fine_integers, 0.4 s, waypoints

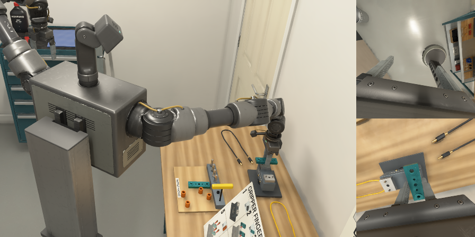R 598 -535 116, 0 0 -100, 87 49 0, 31. L 346 530 445, 0 0 -100, 0 -100 0, 110. Base. Camera -740 -729 1201, 74 37 -57, 48 -87 6
59767,-53513,11603,-15827,-27114,5,3105,34568,53031,44500,31410,1,-2,11000,0,0,0

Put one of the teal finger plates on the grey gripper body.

59742,-53588,10209,-15837,-27118,3,26,34568,53013,44516,31410,-7,4,11000,4,0,-3
